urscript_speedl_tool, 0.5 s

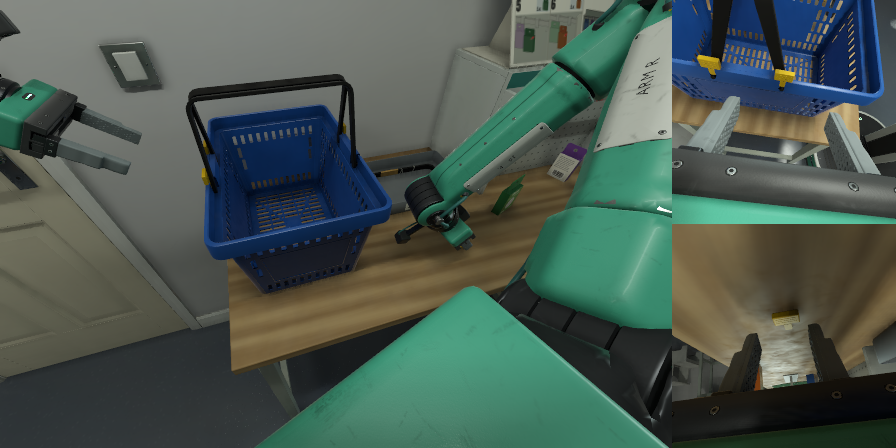R 297 492 434, 60 76 24, -38 0 93, 45. L -324 221 374, 74 63 23, 30 -1 -95, 81. Camera 1382, 0 72 70, 100 0 0

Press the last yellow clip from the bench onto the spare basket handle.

speedl(in_tool([0.002, 0.006, 0.054, -0.02, 0.01, 0.00]), a=5) # right
rq_move(166) # right
speedl(in_tool([0.000, 0.000, 0.000, 0.00, 0.00, 0.00]), a=5) # left
rq_move(67) # left
